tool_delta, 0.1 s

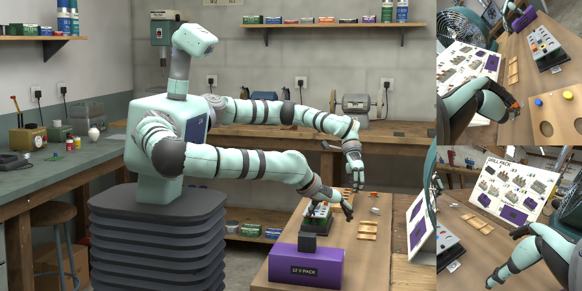R 282 444 1406, 7 86 50, 99 0 -14, 81, tips 13 -10 103, 18 89 104, 3 90 105. L 431 466 1758, 0 100 -1, -21 1 98, 7, tips 13 -28 104, 17 -47 105, 3 -47 105. Base. Camera 542, 0 18 98, 100 0 0

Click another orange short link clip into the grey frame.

R500500500 L519492496500500484493t502481493i500513495m500507497 B500500500
